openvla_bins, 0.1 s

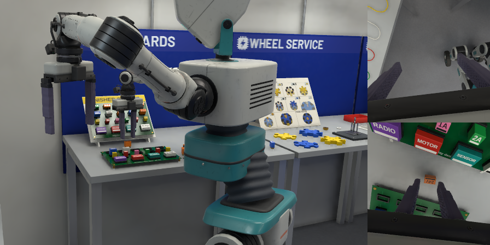R -248 58 1849, -3 98 21, 82 -10 57, 40. L -301 5 1113, -4 97 22, 54 -17 83, 128. Base. Camera 529, 3 -97 -22

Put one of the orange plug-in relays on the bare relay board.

128 135 130 128 128 128 79 128 128 128 128 128 128 255 128 128 128
